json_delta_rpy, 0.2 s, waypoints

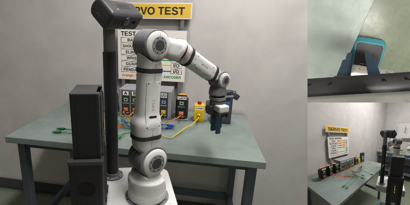R 371 172 140, 2 1 -100, 24 -97 0, 28. Base. Camera -17 -860 557, 11 96 -27, 99 -10 2

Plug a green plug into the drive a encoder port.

{"arm": {"position": {"x": -27.5, "y": 12.7, "z": -3.7}, "rotation": {"roll": 0.5, "pitch": -2.0, "yaw": 20.6}}}
